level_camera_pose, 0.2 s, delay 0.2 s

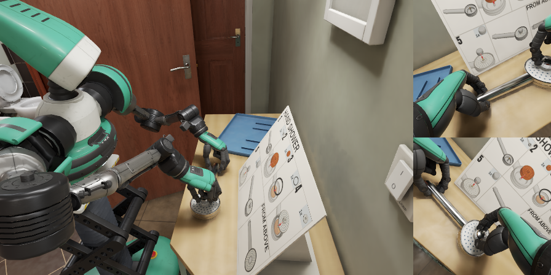R -50 564 558, 0 100 0, 100 0 8, 20, tips 14 28 124, 24 63 126, 6 64 125, -10 40 65, -21 39 59. L -14 592 728, -7 94 -33, -98 0 22, 19, tips 15 -29 125, 23 -63 126, 6 -64 126, -10 -43 56, -22 -42 51. Base. Camera 611, -4 53 85, 100 8 0
R487641389500600500600500508020t500500500i500500500m500500500r500500500l500500500 L496648432493594467402500522019t500500500i500500500m500500500r500500500l500500500 B500500500

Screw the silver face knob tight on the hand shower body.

R488641390500600500575500434004t503525491i498488495m500487495r500500496l501501496 L496648432493594467402500522004t502484496i498512496m500505498l501500500
